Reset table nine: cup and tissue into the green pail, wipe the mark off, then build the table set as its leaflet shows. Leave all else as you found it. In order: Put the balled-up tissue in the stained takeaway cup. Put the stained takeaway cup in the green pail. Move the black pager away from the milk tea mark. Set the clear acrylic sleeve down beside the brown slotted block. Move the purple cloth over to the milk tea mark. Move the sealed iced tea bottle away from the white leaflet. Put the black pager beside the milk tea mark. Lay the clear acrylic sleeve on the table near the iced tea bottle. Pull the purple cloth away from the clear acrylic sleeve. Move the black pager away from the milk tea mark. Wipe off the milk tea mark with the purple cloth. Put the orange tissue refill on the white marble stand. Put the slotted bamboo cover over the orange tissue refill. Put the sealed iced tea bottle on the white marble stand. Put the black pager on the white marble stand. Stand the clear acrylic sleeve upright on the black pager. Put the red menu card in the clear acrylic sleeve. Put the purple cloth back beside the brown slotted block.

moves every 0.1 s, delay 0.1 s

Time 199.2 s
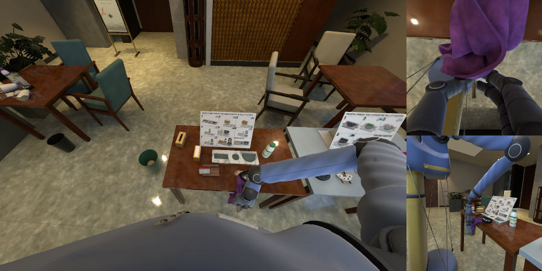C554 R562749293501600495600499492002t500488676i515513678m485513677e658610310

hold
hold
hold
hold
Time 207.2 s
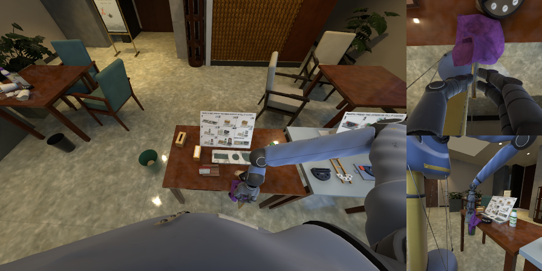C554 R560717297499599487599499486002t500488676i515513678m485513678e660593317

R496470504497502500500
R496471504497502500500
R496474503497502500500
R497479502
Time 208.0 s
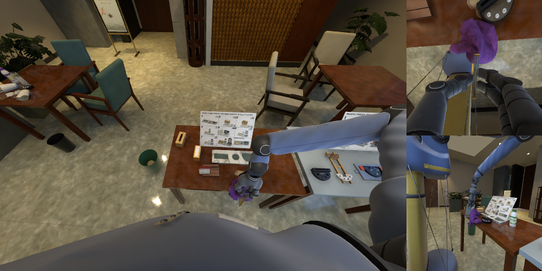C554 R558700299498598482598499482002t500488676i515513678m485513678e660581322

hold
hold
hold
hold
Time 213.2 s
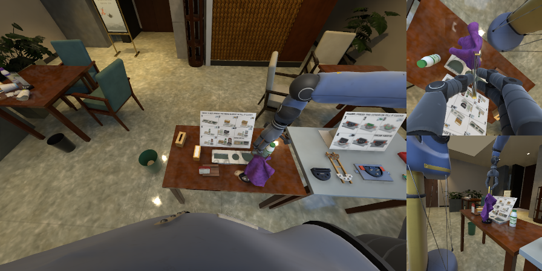C554 R579656346493600499415493448002t500488676i515513678m485513678e677539304

R535501496503521492500e512501480
R535502496503521492500e508499484
R535505496503521492500e504491489
R532510497502519491500e500493498
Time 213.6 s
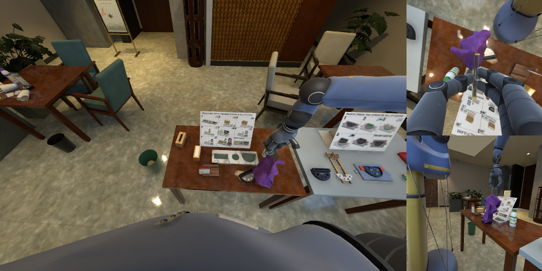C554 R597657345505600504402506481002t500488676i515513678m485513678e682537296

R528515498501517490500e496502507
R524523498500514489500e491509517
R521528497499512489500e489511522
R518530498498511489500e486511527
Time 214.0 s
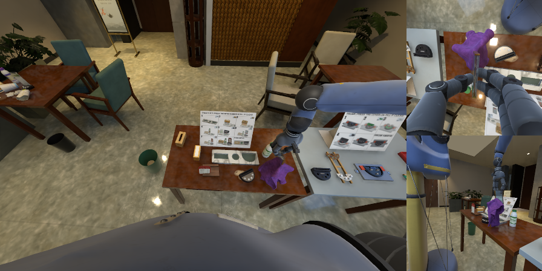C554 R610665345520598503402520506002t500488676i515513678m485513678e680536299

R517531497498511489500e481506532
R517531498499511489500e478502534
R518530499499511489500e480507530
R519529498499509490500e484515523
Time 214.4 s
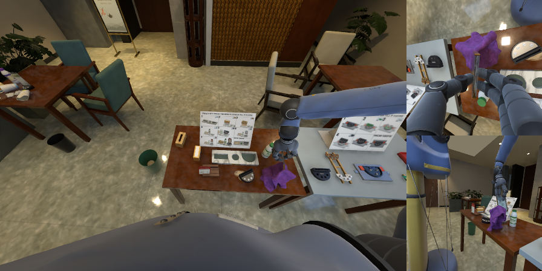C554 R619681344535594495409535522002t500488676i515513678m485513678e672540312

R520529498498506492500
R520529499498504493500
R521529498498503494500
R520527499499503494500
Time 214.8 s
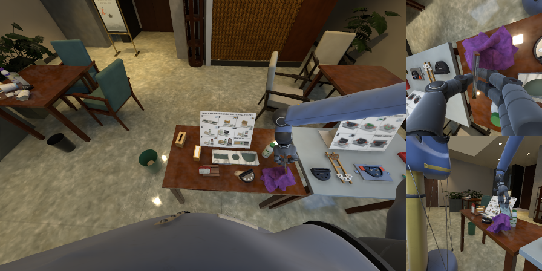C554 R628692343544589489415545528002t500488676i515513678m485513678e666547321

R520527499499503494500e490520510
R522527499498502494500e490519510
R524525500498502494500e492518508
R527521501e503519495
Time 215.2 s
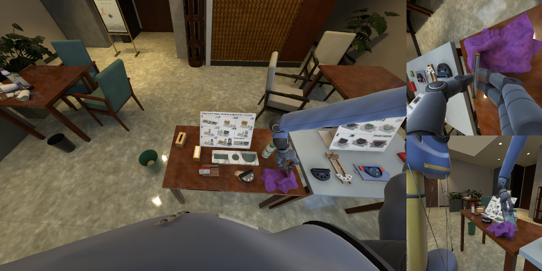C554 R638706343551585484421553531002t500488676i515513678m485513678e661556325

R529516502500500498500e513518484
R526511501e513509485
R519507501
R509501501
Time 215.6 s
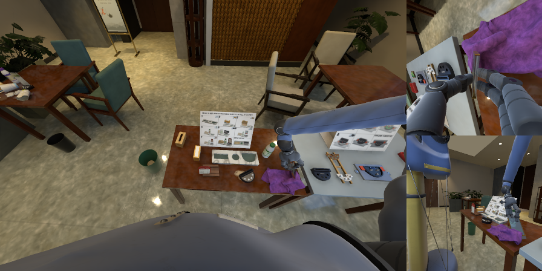C554 R650714344553583483423556531002t500488676i515513678m485513678e664561321

hold
hold
hold
hold
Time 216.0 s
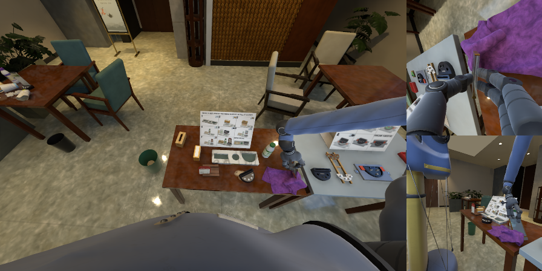C554 R653714345553583483423556531002t500488676i515513678m485513678e665562320

R496489498501498503500
R492477497502497505500
R489468495503495507500
R487464494503494509500
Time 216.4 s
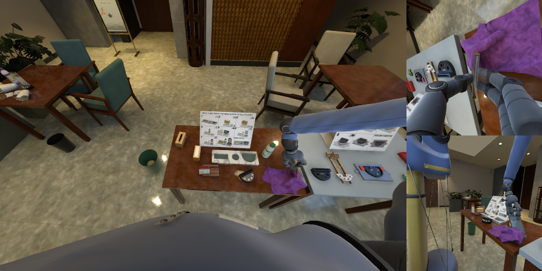C554 R651710344551585486420552530002t500488676i515513678m485513678e669558316

R486461494503494510500e528476460
R485461495503494510500e525478459
R484462497502493510500e523481457
R483463498502492511500e522486455
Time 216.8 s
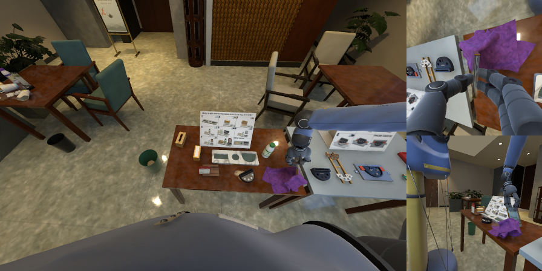C554 R645694343539592495411539524002t500488676i515513678m485513678e680548300

R482464499501491512500e520489455
R480465499499489512500e517493459
R478465501499488512500e515493462
R478466501500488513500e511494466
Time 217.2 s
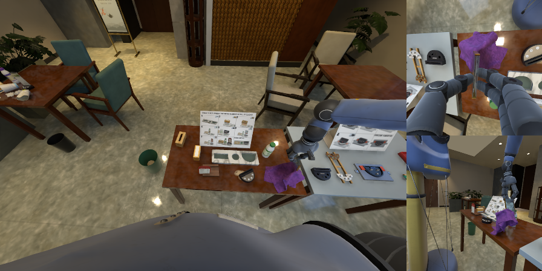C554 R636677343520598501402520509002t500488676i515513678m485513678e688541282

R477466502499488513500
R477467502499488513500
R476467503500488513500
R475469504500488513500
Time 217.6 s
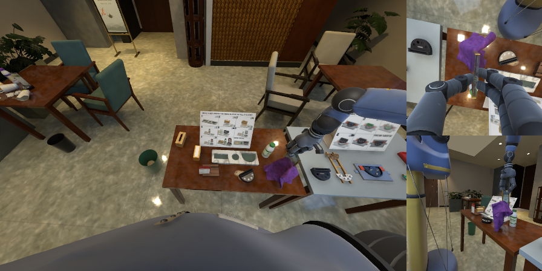C554 R626663344501600503400502490002t500488676i515513678m485513678e693539269

R472472505498488513500
R470475507496488513500
R467478509496489513500e496492511
R466481511496489513500e494491517
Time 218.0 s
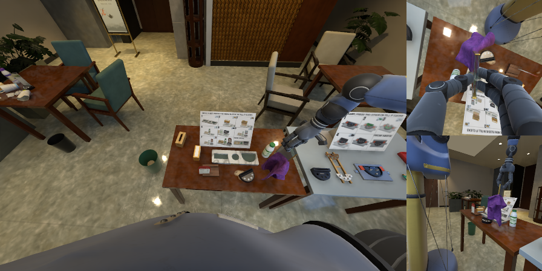C554 R613652347482598499405483473002t500488676i515513678m485513678e693538266

R466483510495489512500e493493522
R468485509495490512500e493495521
R474488507496492510500e494497517
R481491505498495507500e495498512
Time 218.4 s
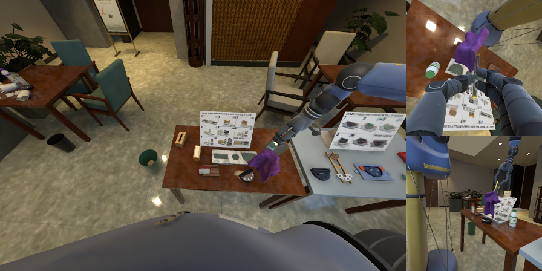C554 R599645350467594489415465460002t500488676i515513678m485513678e690534275

R490495502499498504500
hold
hold
R498498499
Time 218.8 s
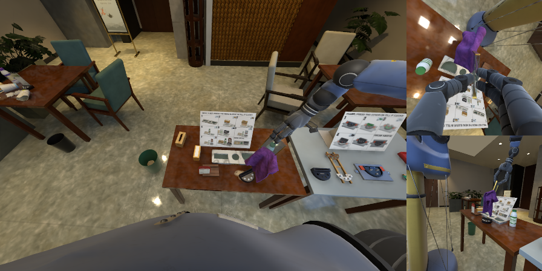C554 R596643351463592486418461458002t500488676i515513678m485513678e689533278

hold
hold
hold
hold
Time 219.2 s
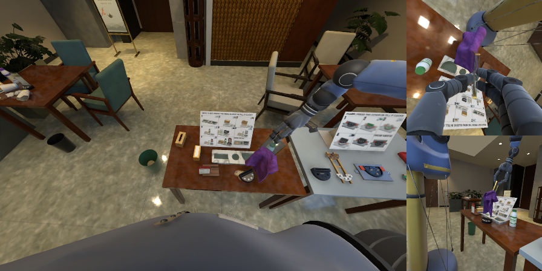C554 R596643351463592486418461458002t500488676i515513678m485513678e689533278

hold
hold
hold
Rt500520490i500482492
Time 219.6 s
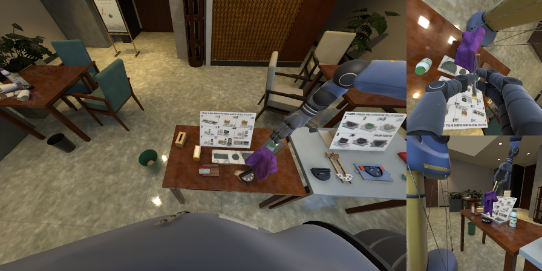C554 R596643351463592486418460458002t500488676i515513678m485513678e689533278

hold
hold
hold
hold
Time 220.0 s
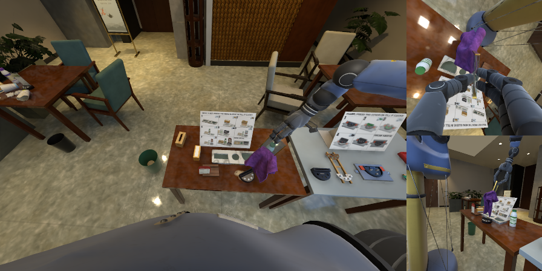C554 R596643351463592486418460458002t500488676i515513678m485513678e689533278

hold
hold
hold
hold
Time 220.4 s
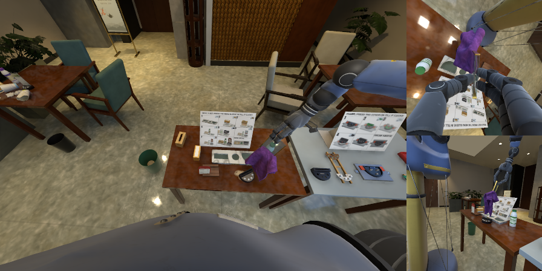C554 R596643351463592486418460458002t500488676i515513678m485513678e689533278

hold
hold
hold
hold
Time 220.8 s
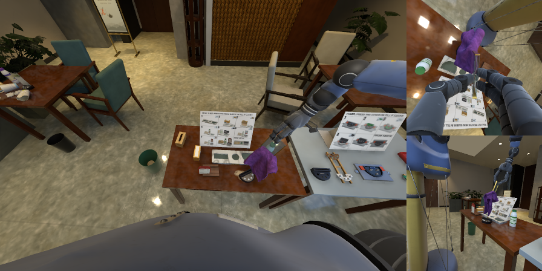C554 R596643351463592486418460458002t500488676i515513678m485513678e689533278

hold
hold
hold
hold
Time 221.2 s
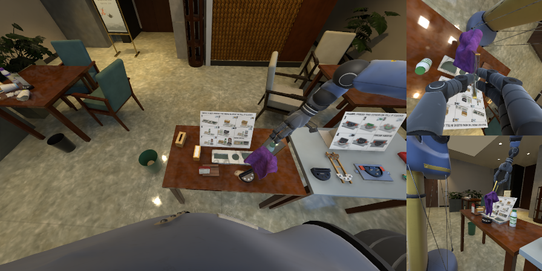C554 R596643351463592486418460458002t500488676i515513678m485513678e689533278

hold
hold
hold
hold
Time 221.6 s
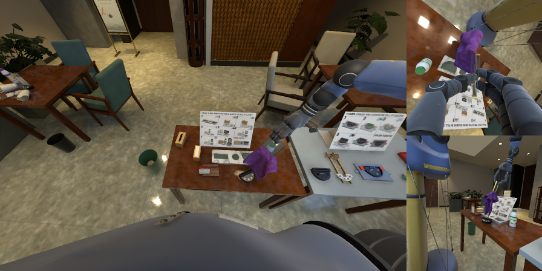C554 R596643351463592486418460458002t500488676i515513678m485513678e689533278

hold
hold
hold
hold
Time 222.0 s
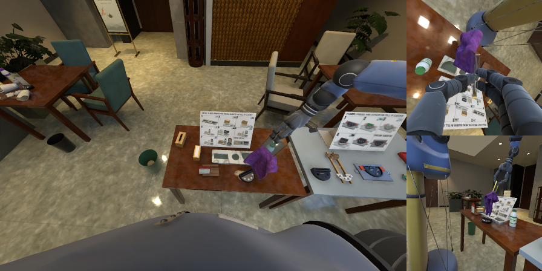C554 R596643351463592486418460458002t500488676i515513678m485513678e689533278

hold
hold
hold
hold
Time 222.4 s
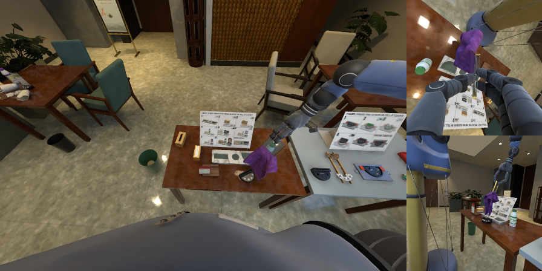C554 R596643351463592486418460458002t500488676i515513678m485513678e689533278

hold
hold
hold
R503509499499501500500
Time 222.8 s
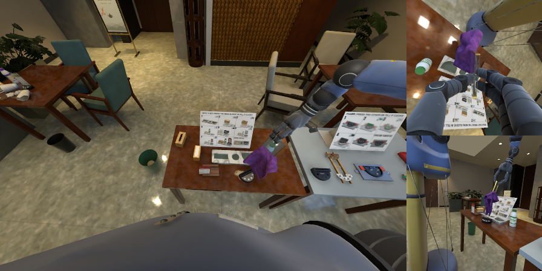C554 R596643351463592486418460458002t500488676i515513678m485513678e689533278

R508520500499502501500
R511526500500504501500
R512528499500504501500
R512529499500504501500
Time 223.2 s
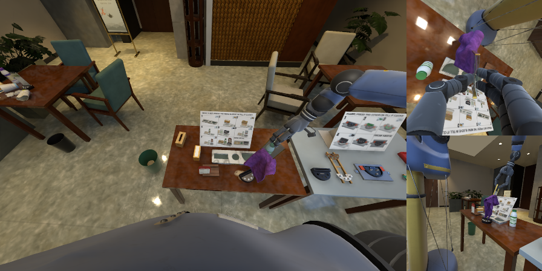C554 R600653352461591486417459462002t500488676i515513678m485513678e690537277

R512529500500505500500
R513528500500505500500e504519493
R514527499500504501500
R516527498500504502500
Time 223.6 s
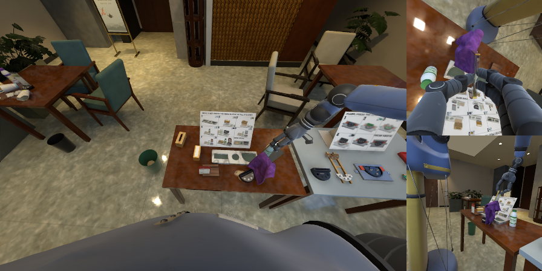C554 R606666352459590488415457468002t500488676i515513678m485513678e691544276

R517526498500504502500
R519525498499503502500
R520524498499503503500
R521524497500503503500
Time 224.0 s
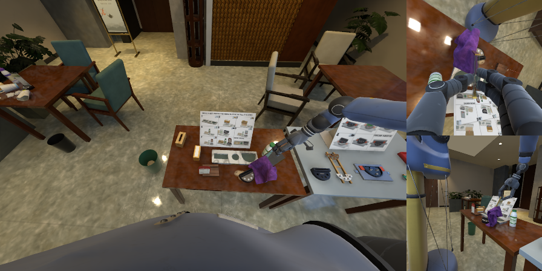C554 R614679352455589489416454472002t500488676i515513678m485513678e691549273

R521524497500503503500
R521523497499503503500
R521523497499503503500
R521523497500503503500e501515498
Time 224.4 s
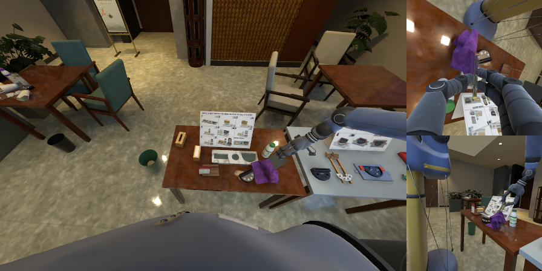C554 R623690352450586489417449477002t500488676i515513678m485513678e692554272

R522523499500503503500
R523523499499502502500
R523521500500502502500
R523520501500502502500
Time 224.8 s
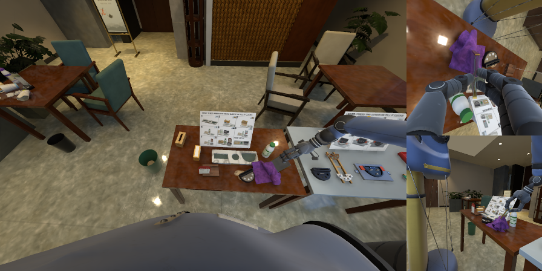C554 R633700352445583490419444480002t500488676i515513678m485513678e692559272

R524520501500501501500
R524520502500501501500
R524519502500501501500
R521515501500501501500
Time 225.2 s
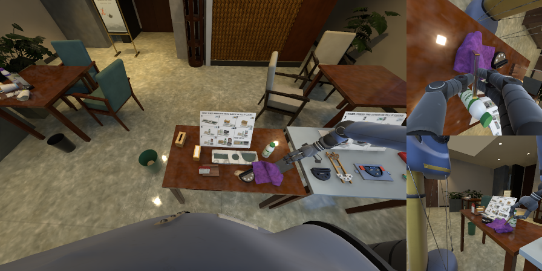C554 R643709353443581490421442482002t500488676i515513678m485513678e690563275

R515512500
R508506500500500500500
hold
hold
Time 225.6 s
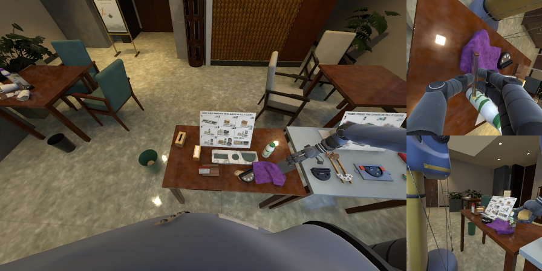C554 R650715354441580490422440482002t500488676i515513678m485513678e688566279

hold
hold
hold
R496502498500500502500
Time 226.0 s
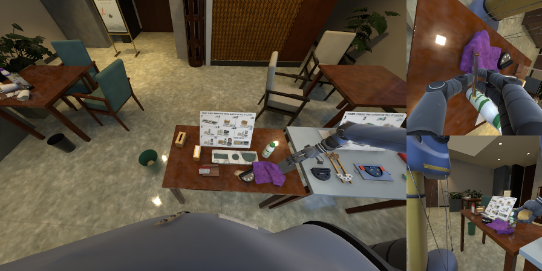C554 R650715354441580490422440482002t500488676i515513678m485513678e689566279

R494506498500501504500e496508510
R494507498499501505500
R494505498500500504500
R496502498500500502500
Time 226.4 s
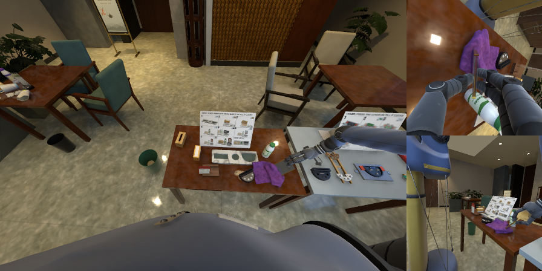C554 R648717353436576490425436484002t500488676i515513678m485513678e687568281

hold
hold
hold
R498499499
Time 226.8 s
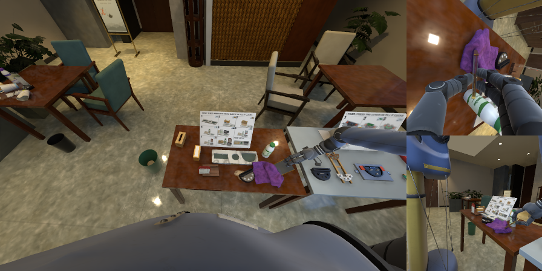C554 R648718353435576490426435484002t500488676i515513678m485513677e687569281

Rt500518492i500484493m500486494
R499499499499499500500t500507497i500493498m500494498
R500498500498497499500t500499500i500501500m500501500
R500501500498497497500t500498500i500502500m500502500
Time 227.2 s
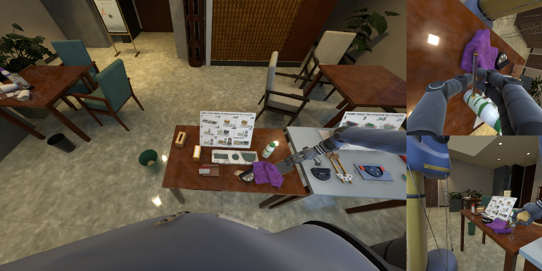C554 R648718353435575488426434484004t500487676i515513678m485513677e687569282

R501504500500499496500t500498499i500503500m500503500
R500506499501500495500t500497499i500504500m500504500
R498506498501500493500t500489499i500510500m500511500
R497507498502500493500t500478500i500518500m500518500
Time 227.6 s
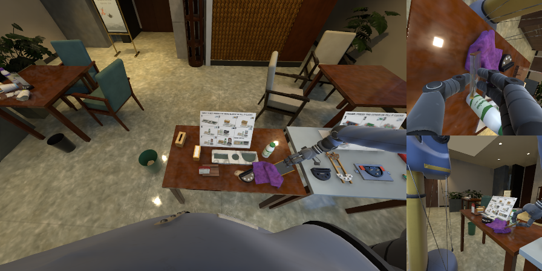C554 R648721353440579487423439483012t500483676i515516678m485517678e686569284

R497508498502500493500t500469499i500523500m500524500
R495509498502500492500t500465498i500526500m500527500
R494508498502500491500t500460495i500528500m500528500
R497509499502500491500t500476499i500527500m500526500
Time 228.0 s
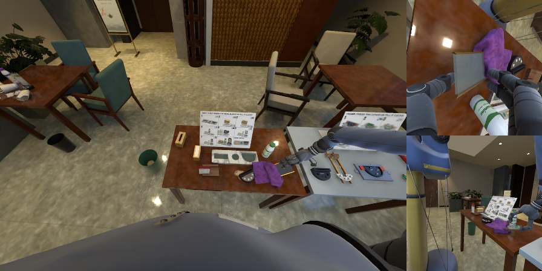C554 R647725353450586489416449481075t500446675i515543678m485544678e686569283

R501510500502500491500t500492502m500517500
R504510500502500491500t500503503
R506508500502500492500
R507505501502500494500e499507500
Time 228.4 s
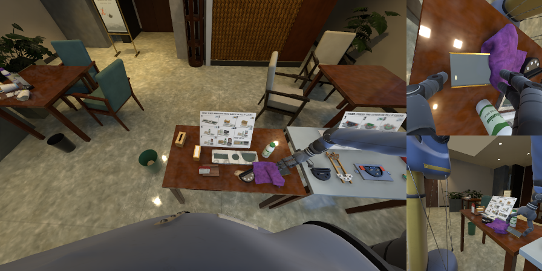C554 R649731353461592491410460480111t500431676i515565678m485565678e686569284

R507503501501500495500e499509498
R505501500501500497500e499506500
hold
hold
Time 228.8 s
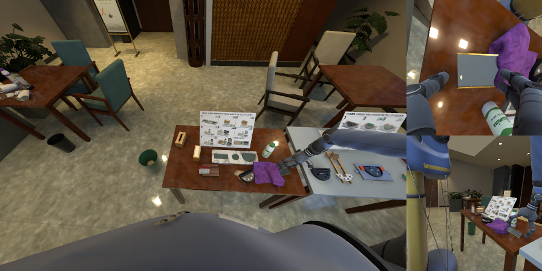C554 R651733354466594493408466479110t500432676i515565678m485566678e686571282

R499498499500500499500
hold
hold
R496499497500500498500
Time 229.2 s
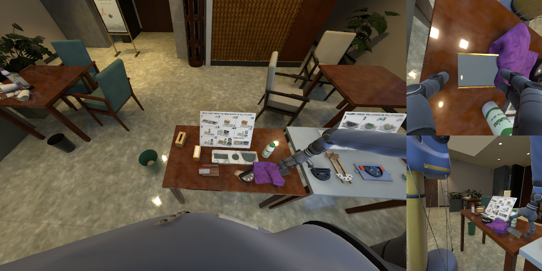C554 R652733354467594493408466479110t500432676i515565678m485566678e686571282

R492499494501499496500
R490500492501499494500
R491500493501499493500
R494502496502499492500
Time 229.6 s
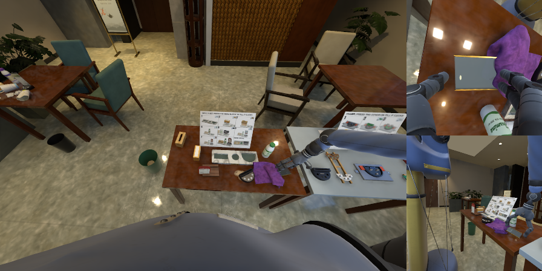C554 R649733351474596493406473478110t500432676i515565678m485566678e687571281

R497504498502500491500
R498504498502500491500
R498503499502500493500
R499502499501500496500
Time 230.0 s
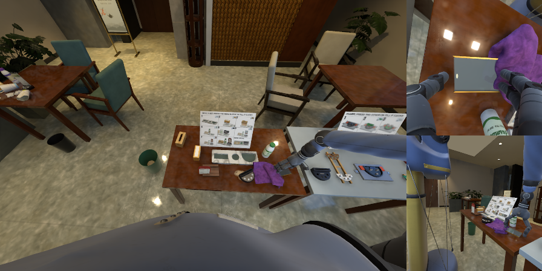C554 R648735351484599496404483477111t500432676i515566678m485567678e687571282

Rm500498501
Rm500497501
hold
R499502498t500503501i500496501m500495501
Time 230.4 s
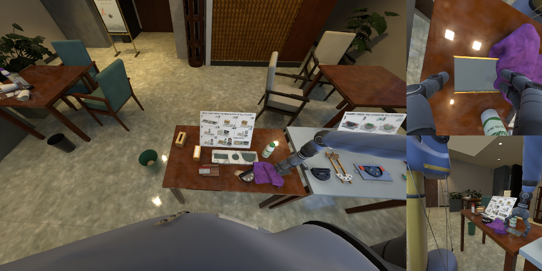C554 R648735351486599497404485477112t500433676i515567678m485568678e687571282

R497501498500500499500t500512500i500488500m500488500
R494500497500500500500t500511500i500487500m500487500
R492500496500500501500i500487501m500487501
R492501496500500501500t500492500i500487501m500486501
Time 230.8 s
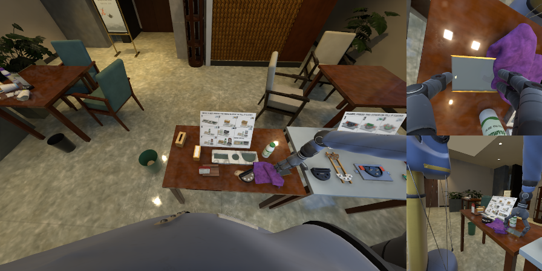C554 R647735351484599496404484477097t500441677i515560678m485562677e687571282

R492501497499499501500t500492500i500487500m500487500
R492501497499499502500t500497500i500499500m500499500
Rt500511500i500495500m500495500
R497501498t500523499i500489499m500488499
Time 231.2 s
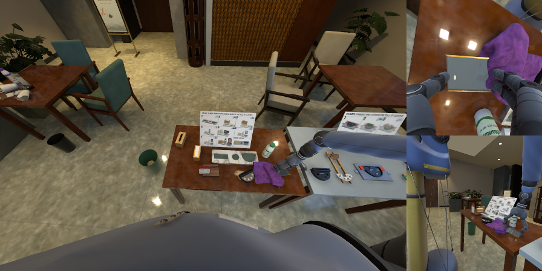C554 R644734350480598495405479477093t500434676i515549678m485551677e687571282

Rt500531497i500481497m500480498
R499501498t500526497i500480497m500478498
Rt500524496i500483497m500477497
Rt500496501i500511502m500503501
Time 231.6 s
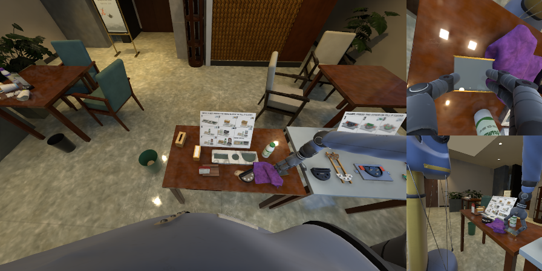C554 R644735350480598495405479477057t500458675i515534676m485542677e687571282

Rt500486503m500513503
Rt500484503i500516503m500514503
Rt500495501m500506501
Rm500503500
